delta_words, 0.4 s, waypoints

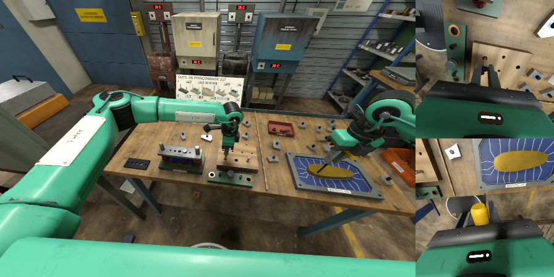R 429 395 280, -1 100 0, 100 1 -5, 19. L 87 509 413, 1 100 -1, 14 1 99, 16. Base. Head 3 46. Camera 610, 0 72 70, 100 0 0

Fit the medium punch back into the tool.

R right 0 close 7 L left 105 up 117 near 1 tipaway 0 close 16 B500500500 E500500
